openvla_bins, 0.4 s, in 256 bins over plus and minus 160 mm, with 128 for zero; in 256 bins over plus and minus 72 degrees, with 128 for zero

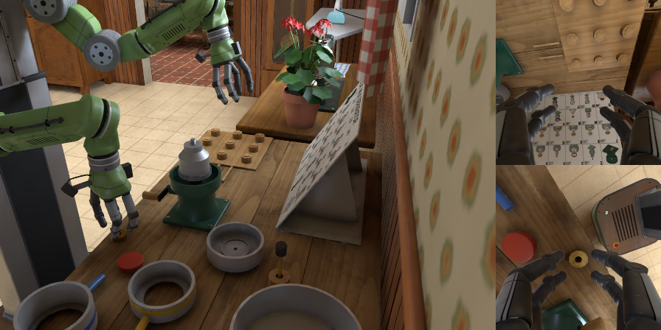R -289 131 881, 0 88 48, -69 -35 64, 38, tips 18 -27 146, 18 27 146, -18 27 146, -18 -26 146. L -29 -201 1123, 30 90 33, 43 -43 79, 69, tips 19 43 146, 18 -43 146, -18 -43 146, -18 42 146. Base. Camera 574, 1 -88 -48

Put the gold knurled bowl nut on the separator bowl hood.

128 144 137 128 128 128 76 128 128 128 128 128 128 128 128 128 128 128 128 128 128 128 128 128 128 142 128 128 128 128 128 128 128 128 128 128 128 128 128 128 128
